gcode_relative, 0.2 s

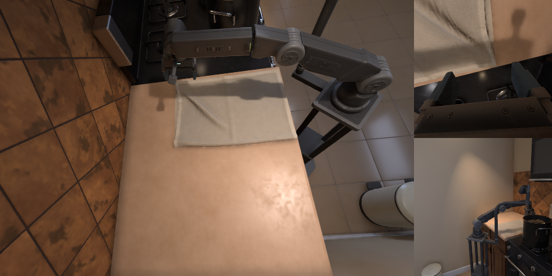R 366 -528 127, 9 -13 -99, 70 -69 16, 94. Camera 629 -67 704, -21 -33 -92, -66 74 -12

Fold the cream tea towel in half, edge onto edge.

M2
